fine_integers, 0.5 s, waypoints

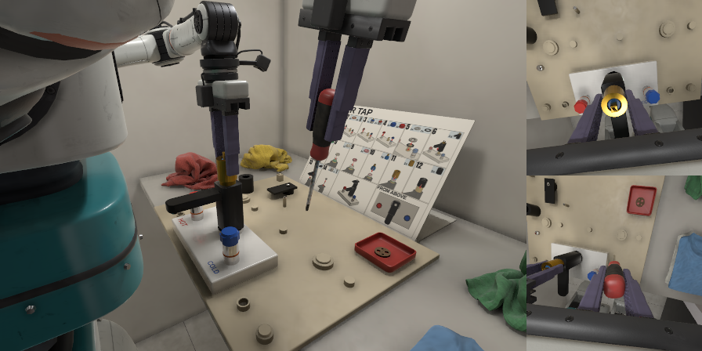R 395 -111 303, 0 21 -98, 0 -98 -21, 29. L 333 98 196, 0 0 -100, 0 -100 0, 41. Base. Camera 117 -397 382, 49 79 -36, 85 -53 -2
39531,-11148,30253,-29281,-32,36,2862,33349,9813,19596,31389,36,-6,4051,0,0,0

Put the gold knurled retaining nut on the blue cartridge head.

39521,-11153,30283,-29278,-33,33,32,33358,9845,19258,31391,43,4,3051,-17,4,2
